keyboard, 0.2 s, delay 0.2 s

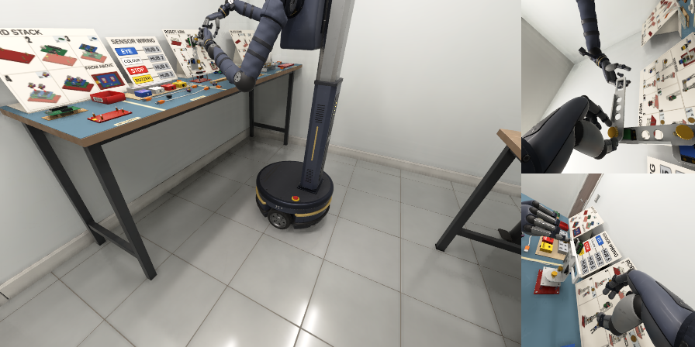R -319 34 1656, -23 97 -12, -86 -25 -43, 33, tips 15 23 124, 24 71 125, 6 71 125, -10 40 66, -22 39 59. L -354 54 1437, -87 0 49, -40 58 -71, 12, tips 14 -27 125, 16 -63 125, 6 -43 74, -10 -40 66, -22 -39 59. Base. Camera 1127, 1 55 83, 100 -2 0

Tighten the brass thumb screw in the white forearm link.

L> s1 x12 thumb 0 -8 -3 index 1 7 -3 middle 0 0 -1 ring 0 0 -1 little 0 0 -1
